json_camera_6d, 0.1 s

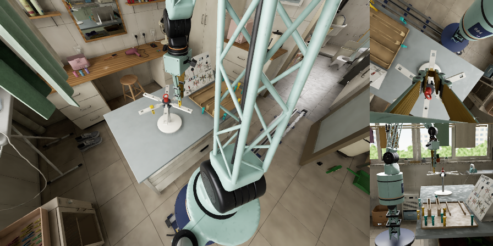R -30 -163 722, 0 61 79, -46 70 -54, 19. Base. Camera 1643, 0 -61 -79
{"arm": {"position": [-0.030, -0.163, 0.722], "rotation": [0.887, 0.367, -0.281, -0.462, 0.701, -0.543], "gripper": 0.019}, "base": [0.000, 0.000, 0.000]}

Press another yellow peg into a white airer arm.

{"arm": {"position": [-0.031, -0.161, 0.726], "rotation": [0.887, 0.367, -0.282, -0.462, 0.701, -0.543], "gripper": 0.000}, "base": [0.000, 0.000, 0.000]}
